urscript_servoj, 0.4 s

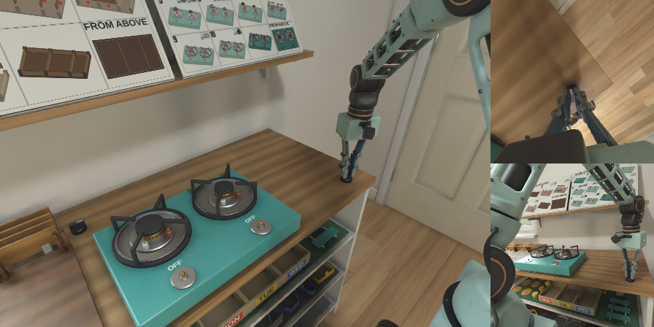R joints 22 30 -12 103 8 48 -12, 446 -257 814, 0 0 -100, -44 -90 0, 11. Torso joints 231. Base. Camera 101 426 1291, 66 -53 -53, -64 -77 -2
servoj([0.3895, 0.5196, -0.2104, 1.7917, 0.1405, 0.8446, -0.2124])
rq_move(235)
set_torso([0.231])
set_base([0.000, 0.000, 0.0000])

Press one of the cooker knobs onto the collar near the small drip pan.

servoj([0.3678, 0.4574, -0.2191, 1.7848, 0.1226, 0.9122, -0.1861])
rq_move(255)
